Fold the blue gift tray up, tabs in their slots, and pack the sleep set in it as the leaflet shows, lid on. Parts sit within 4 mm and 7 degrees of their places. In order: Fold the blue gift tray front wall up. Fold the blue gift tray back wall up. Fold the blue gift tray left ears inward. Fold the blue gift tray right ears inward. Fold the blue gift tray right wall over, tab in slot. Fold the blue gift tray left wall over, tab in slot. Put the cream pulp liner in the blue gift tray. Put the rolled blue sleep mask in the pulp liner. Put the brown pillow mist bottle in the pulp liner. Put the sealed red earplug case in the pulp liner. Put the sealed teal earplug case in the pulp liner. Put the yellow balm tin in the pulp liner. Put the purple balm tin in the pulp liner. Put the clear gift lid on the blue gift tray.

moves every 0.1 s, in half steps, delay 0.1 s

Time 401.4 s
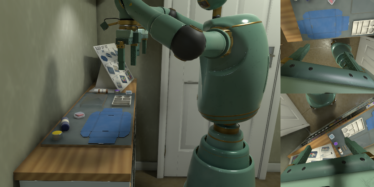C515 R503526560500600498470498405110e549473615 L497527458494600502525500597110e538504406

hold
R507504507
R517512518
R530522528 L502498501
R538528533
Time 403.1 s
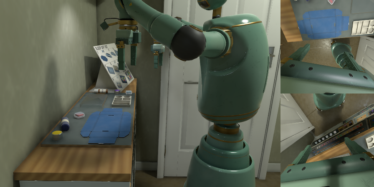C515 R529546583499600498470498405110e565484644 L497527458494600502525500597110e538504406

hold
B500502502
B500509506
B500518511
B499526517
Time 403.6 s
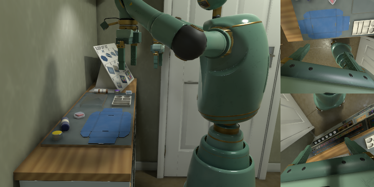C515 R528546581500600498470498405110e564484642 L497526456494600501524500597110e538504404

B499533522
B499540526
B498545529
B497549532
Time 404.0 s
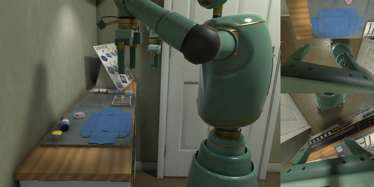C515 R521546561500600498477498403110e552484624 L498526434494600501518500598110e542504385

R501498498 B497552534
B498553535
B498553535
B498551533
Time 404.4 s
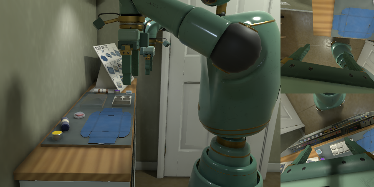C515 R512546528500600498487498401110e537484595 L503526400494600501507500600110e552504356

B498547530
B498542527
B499536524
B499529519
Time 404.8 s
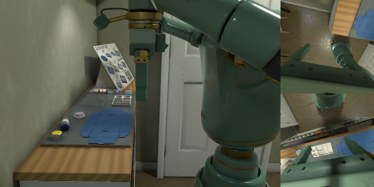C515 R507546498500600498496499400110e526484567 L510527369494600500498500600110e563504330

B499520513
B500511508
hold
hold
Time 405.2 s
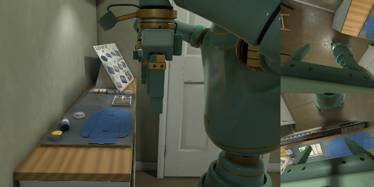C515 R506546484500600499501499400110e521484553 L514527355493600500493500600110e569504319

hold
hold
R498502496498504499500 L499504509500506500500
R494506494498510496495 L496510521500510500497
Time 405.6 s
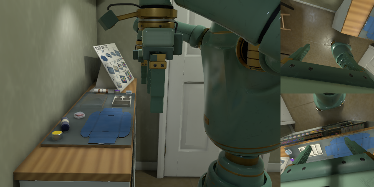C515 R506546484500600498501498400110e521484553 L514527355494600500493500600110e569504319

R493508493496514495500 L493512526500514500500
R492508490494514494496 L493514526499516502497e489496503
R490508489494516494500 L494516529499516502500
R490508489493518493496 L493516533500518500500
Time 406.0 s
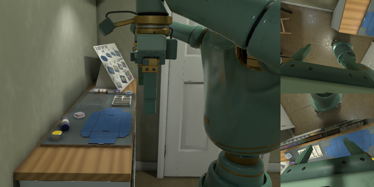C515 R504547482504600495491495400102e520486553 L513530360493600500504500600104e566504319

R489510488493520493500 L491518537500520500500
R485510486493520493495 L490520539499522502495
R486512484493520493500 L491522544501522503500
R486514484491522492496 L493524545502522501497
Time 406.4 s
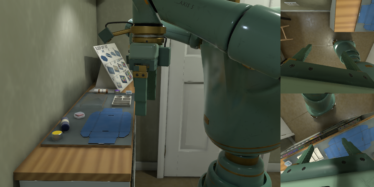C515 R502550480508599489476491403093e519490552 L512534368493600500519501598099e561506321

R486514484491524492500 L490524546500524500500
R485514486491524492495 L487522546500526500497
R482514484491524492500 L489522547499526502500
R481514481491526492495 L491524551499526502497
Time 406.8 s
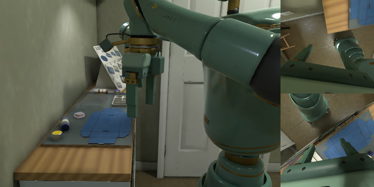C515 R499554477512597481459487410084e518496552 L510539377493600502537501593093e553509325

R484516480489526491500 L492526554500528500500
R484516480489526491494 L489528555502528501497
R483514482489528491500 L488528554501528503500
R483514482489528491495 L486526553499528502496e459532535
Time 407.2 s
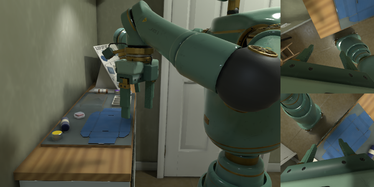C515 R495558473514595471441485421073e517502552 L508545389493600503555502583087e544514330

R482514484489526491500 L486524553499528502500
R482514484489526491495 L489522552499528502497
R480514483492528490500 L487524551499528502500
R478514482492526490495 L487526551502528501497
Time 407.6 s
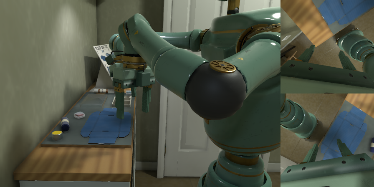C515 R492561469514591461424485436063e517508552 L505551399493600503572503569080e535520339

R481516481489526491500 L490526553502526501500
R485514483489526491495 L492526554499526502497e471520538
R484512485491526492500 L491524551499526502500
R482512484491524492496 L492522547501526503497
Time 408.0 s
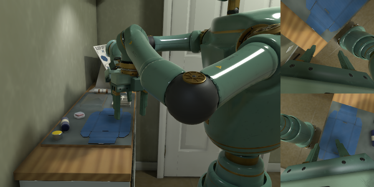C515 R488565465512587452412487454053e517514551 L502557410493600504585503552074e528525348

R483510482491524492500 L489522543501526503500
R484510485493524493496 L489524543500524500500
R482512487493522493500 L488524545500522500500
R482510487492520495497 L488522542499522502496e489532543
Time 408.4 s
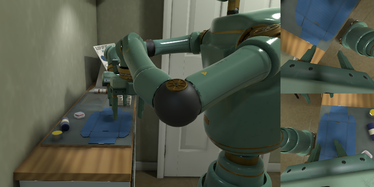C515 R485568462508583445404491472045e517518550 L500563420494600505594504535071e523531357

R484508488492518495500 L491518537499520502500
R486506491493518493497 L492516535501518503500
R489508491494518494500 L493514533502516501500
R489508491494516494500 L497512531500516500497
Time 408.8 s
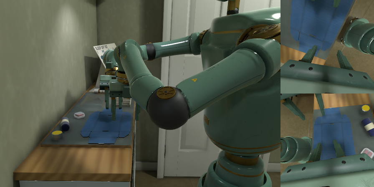C515 R482570459504579439401496487039e517523549 L497567428494600506598505520067e521537366

R491506492496514495500 L497512527499514502500
R490504494497510498500 L497512524501512503500
R495502497497506498500 L499506513
R501500498498502499503 L501500503500502500500
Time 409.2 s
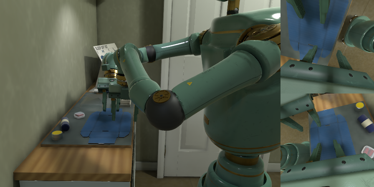C515 R479572457501577436400499498039e518525549 L496570434494600506599505509064e521540372

hold
R501500498500500500495
R500500500 L502500501
hold
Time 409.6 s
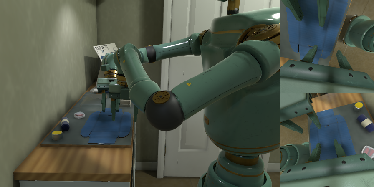C515 R479572457500577436400500499037e518525549 L495571434494600506600505508064e521540372

hold
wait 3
R503498499 L501498498
hold
hold
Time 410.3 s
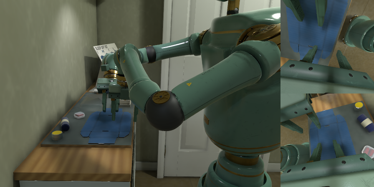C515 R479572457501577436400500499037e518525549 L496571434494600506600505508064e521540372

hold
R500504500 L500504500
R497512501 L497512501
R497518501499502502500 L494516501500502500500
R497518501 L494518501
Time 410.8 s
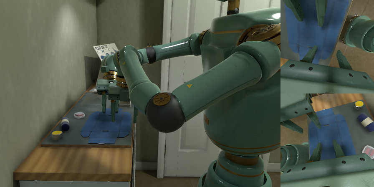C515 R479574457500577436400499499037e518526548 L495572434494600506600505508064e521541372

R496518502 L494520501
R496520500502502501500 L494522501
R496518500 L497520501
R497512501 L499514502500502500500
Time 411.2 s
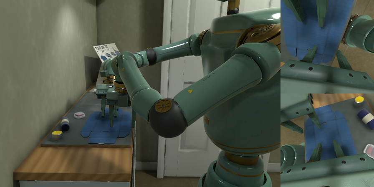C515 R478579457499577436400499500037e518528548 L494577434495600506600505507064e523545374

R500506500
hold
hold
R500498500
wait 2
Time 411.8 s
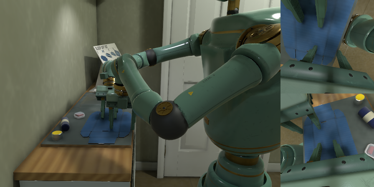C515 R477580457499577436400499500037e518529547 L493579434495600506600505506064e524547375

R502500501
hold
R502502501
hold
R500502500
R501502498
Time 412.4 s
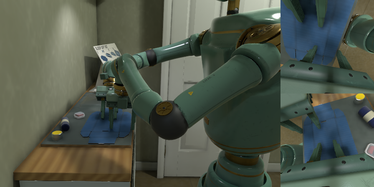C515 R477580457499577436400499500037e518529547 L493579434495600506600505506064e523547374

hold
R500498500
R501498498
hold
hold
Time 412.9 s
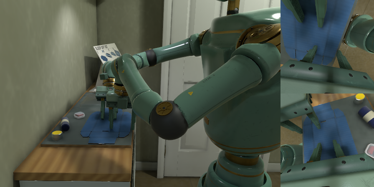C515 R477581457499577436400499500037e518530547 L493579434495600506600505506064e524547374

R502500501
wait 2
R501502498
R501508498
R501512498
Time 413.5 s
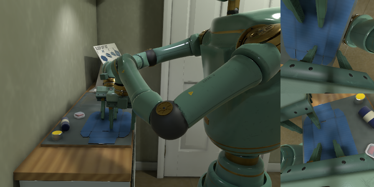C515 R477581457499577436400499500037e518530547 L493578434495600506600505506064e523547374

R502514501
hold
hold
hold
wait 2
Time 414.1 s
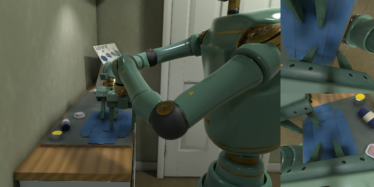C515 R477581457498576435400498500037e519530547 L494578434495600506600505506064e524547375

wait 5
L500502500
hold
hold
hold
L498502499
hold
L500500500
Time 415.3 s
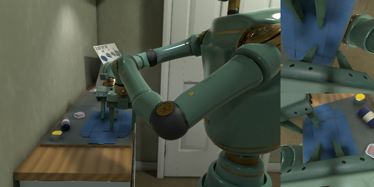C515 R477581457498576435400498500037e519530547 L493579434495600506600505506064e524547375

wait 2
L497500501
hold
L497498501
L497498501
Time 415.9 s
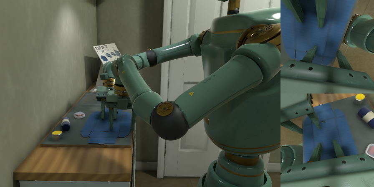C515 R477581457498576435400498500037e519530547 L493579434495600506600505506064e524547375

L497500501
hold
hold
L497500501
hold
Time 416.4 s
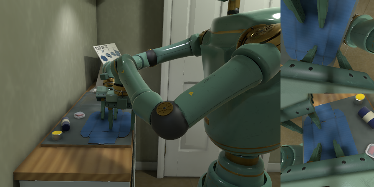C515 R477581457498576435400498500037e519530547 L493579434495600506600505506064e524547375

hold
L498500499
L496500500
hold
hold
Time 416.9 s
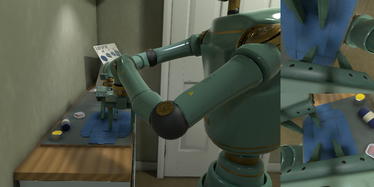C515 R477581457498576435400498501037e519530547 L493579434495600506600504506065e524547375

hold
L496498500
L496496500
L497494501
R503512499 L497492501
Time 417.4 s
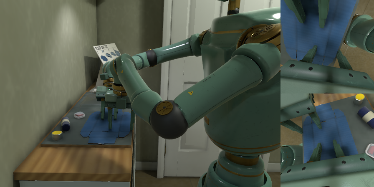C515 R477581457498576435400498501037e519530547 L492579434495600506600504506065e523547375

R503514499 L496492500
L497492501
L498492499
L498492499
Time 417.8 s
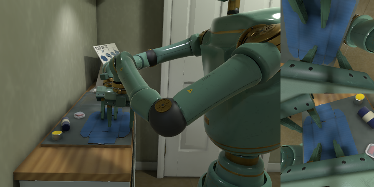C515 R477581457498576435400498501037e519530547 L492577435495600506600505506064e522545375

L498492499
L498494499
L497494498
L496494500
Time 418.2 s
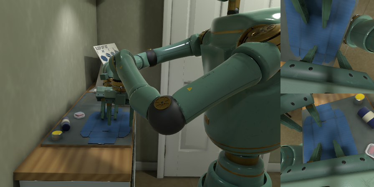C515 R477581457498576435400498501037e519530547 L492575434495600506600505506064e522544375

L496494500
L497494498
hold
hold
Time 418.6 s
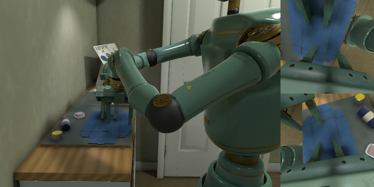C515 R477581457498576435400498501037e519530547 L491574434495600506600505506064e521543374

hold
hold
hold
L499500502
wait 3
L509506501
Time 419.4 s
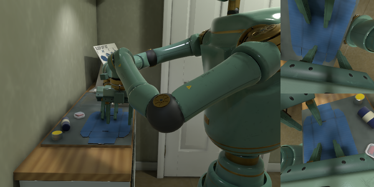C515 R477581457498576435400498501037e519530547 L491574434495600506600505506064e521543375

L516510501501500498500
L513514501
L508518503
L503518502
